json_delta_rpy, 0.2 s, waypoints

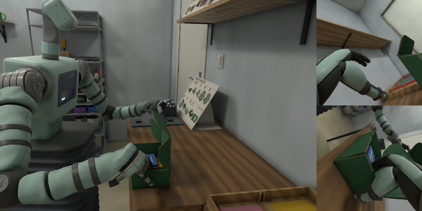R 465 -248 848, 44 25 -86, -14 97 21, 58, tips 13 5 104, 18 74 105, 4 76 105. L 535 50 976, 35 -84 -41, -33 30 -90, 75, tips 12 4 104, 18 -83 105, 3 -83 105. Camera 490 -896 1276, 0 96 -27, 100 1 2

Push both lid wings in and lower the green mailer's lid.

{"right": {"grip": 0.61, "thumb": {"thumb_x": 0.0, "thumb_y": 5.0, "thumb_z": 0.0}, "index": {"index_x": 0.0, "index_y": -5.5, "index_z": 0.0}, "middle": {"middle_x": 0.0, "middle_y": -4.9, "middle_z": 0.0}}, "left": {"position": {"x": 8.0, "y": 6.7, "z": 9.2}, "rotation": {"roll": -0.1, "pitch": -3.9, "yaw": 0.5}, "thumb": {"thumb_x": 0.1, "thumb_y": -0.1, "thumb_z": 0.0}, "index": {"index_x": -0.1, "index_y": 0.3, "index_z": -0.1}, "middle": {"middle_x": 0.1, "middle_y": -0.2, "middle_z": 0.0}}}
